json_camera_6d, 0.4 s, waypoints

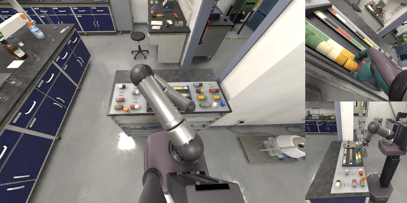R 199 39 850, 0 51 86, -4 -86 51, 29, tips 15 25 124, 23 69 125, 6 69 125, -10 43 56, -22 42 51. Base. Camera 796, 0 -51 -86
{"arm": {"position": [0.199, 0.039, 0.850], "rotation": [-0.999, 0.036, -0.020, -0.042, -0.860, 0.508], "gripper": 0.029, "thumb": [0.015, 0.025, 0.124], "index": [0.023, 0.069, 0.125], "middle": [0.006, 0.069, 0.125], "ring": [-0.010, 0.043, 0.056], "little": [-0.022, 0.042, 0.051]}, "base": [0.000, 0.000, 0.000]}

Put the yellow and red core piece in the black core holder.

{"arm": {"position": [0.199, 0.038, 0.850], "rotation": [-0.999, 0.036, -0.020, -0.041, -0.860, 0.508], "gripper": 0.032, "thumb": [0.015, 0.023, 0.124], "index": [0.023, 0.071, 0.125], "middle": [0.006, 0.071, 0.125], "ring": [-0.011, 0.042, 0.056], "little": [-0.021, 0.041, 0.051]}, "base": [0.000, 0.000, 0.000]}
